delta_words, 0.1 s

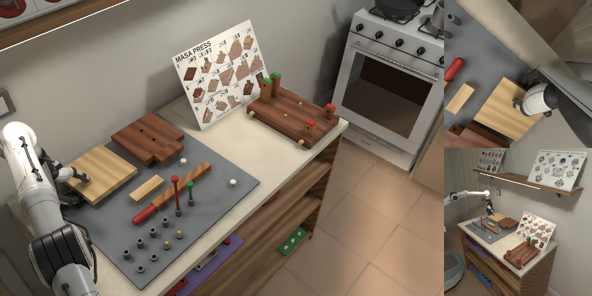R -435 993 848, 51 58 64, -36 82 -45, 39, tips 24 67 173, 30 127 178, 6 127 178, -18 128 173, -24 42 95. Base. Camera 1070, 0 71 71, 100 -1 0

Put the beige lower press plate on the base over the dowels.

R right 0 tipaway 0 close 5t502507496i500494500m500495500r500500500l499501497 B500500500
